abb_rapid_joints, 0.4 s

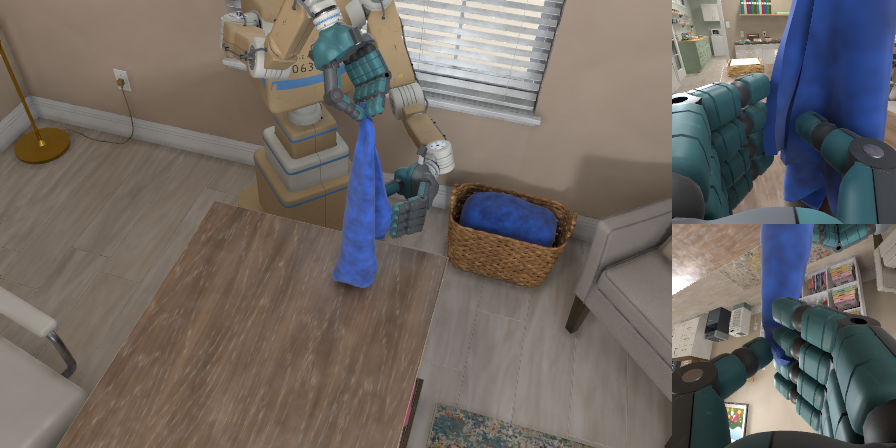R joints 107 28 48 25 -107 -89, 769 -192 1315, 66 12 -74, -21 98 -3, 0, tips 0 -23 177, 43 0 182, 14 0 182, -14 0 182, -43 0 182. L joints 64 2 49 86 -46 19, 816 -136 1002, 48 -88 2, -88 -48 0, 24, tips 0 26 180, 43 -23 183, 14 -24 183, -14 -24 183, -43 -23 183. Torso joints 367. Camera 1728 -751 2145, -61 31 -73, 45 89 0
T_ROB_R: MoveAbsJ [106.6,28.2,47.9,25.4,-107.4,-89.4], vmax, fine, tool0;
T_ROB_R: g_MoveTo 0.0;
T_ROB_R: Set_thumb [0.0,-23.0,177.0];
T_ROB_R: Set_index [42.7,-0.2,182.1];
T_ROB_R: Set_middle [14.2,-0.1,182.1];
T_ROB_R: Set_ring [-14.2,-0.2,182.1];
T_ROB_R: Set_little [-42.7,-0.2,182.1];
T_ROB_L: MoveAbsJ [63.8,2.0,48.8,86.5,-45.7,18.9], vmax, fine, tool0;
T_ROB_L: g_MoveTo 23.8;
T_ROB_L: Set_thumb [0.0,26.1,180.4];
T_ROB_L: Set_index [42.7,-23.5,183.4];
T_ROB_L: Set_middle [14.2,-23.5,183.4];
T_ROB_L: Set_ring [-14.2,-23.5,183.4];
T_ROB_L: Set_little [-42.7,-23.5,183.4];
Set_torso [367.0];

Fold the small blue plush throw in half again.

T_ROB_R: MoveAbsJ [106.6,28.3,48.0,25.4,-107.4,-89.3], vmax, fine, tool0;
T_ROB_R: Set_thumb [0.0,-10.2,171.7];
T_ROB_R: Set_index [42.7,-6.7,178.7];
T_ROB_R: Set_middle [14.2,-6.4,178.6];
T_ROB_R: Set_ring [-14.2,-6.7,178.7];
T_ROB_R: Set_little [-42.7,-6.7,178.7];
T_ROB_L: MoveAbsJ [64.5,2.2,47.3,87.5,-45.7,17.9], vmax, fine, tool0;
T_ROB_L: g_MoveTo 24.6;
T_ROB_L: Set_thumb [0.0,26.6,180.3];
T_ROB_L: Set_index [42.7,-23.0,183.3];
T_ROB_L: Set_middle [14.2,-23.7,183.4];
T_ROB_L: Set_ring [-14.2,-23.7,183.4];
T_ROB_L: Set_little [-42.7,-23.0,183.3];
